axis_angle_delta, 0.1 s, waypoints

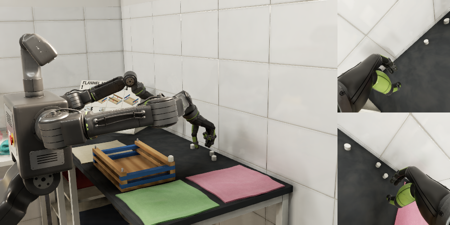R 636 -111 85, -1 0 -100, 100 0 -1, 34, tips 15 22 124, 24 71 125, 7 72 125, -10 40 66, -21 39 59. L 619 288 129, 0 0 -100, -99 14 0, 32, tips 15 -23 124, 23 -70 125, 6 -70 125, -10 -40 66, -21 -39 60. Base. Camera -204 -1356 549, 47 86 -21, 87 -49 -3

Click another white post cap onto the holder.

right position: 4.3 1.8 -1.6; rotation: -0.06 -1.00 0.05 0.6; gripper: 3.5; thumb: 0.0 0.0 0.0; index: 0.0 0.1 0.0; middle: 0.0 0.0 0.0; ring: 0.0 0.1 -0.1; little: 0.0 0.0 0.0
left position: 0.0 0.0 0.0; rotation: -0.09 0.43 -0.90 0.8; gripper: 3.3; thumb: 0.0 0.0 0.0; index: 0.0 0.0 0.0; ring: 0.0 0.0 -0.1; little: 0.0 0.0 0.0
base: 0.0 0.0 0.0
